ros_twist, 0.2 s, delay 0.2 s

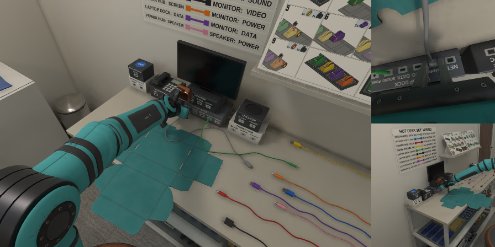R 796 258 858, 76 11 -64, -14 99 0, 23. Camera 226 -213 1555, 53 43 -73, 66 -76 3

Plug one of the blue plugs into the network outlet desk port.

twist: {linear: {x: -0.051, y: -0.040, z: 0.084}, angular: {x: -0.01, y: 0.02, z: 0.04}}
gripper: {position: 0.023}
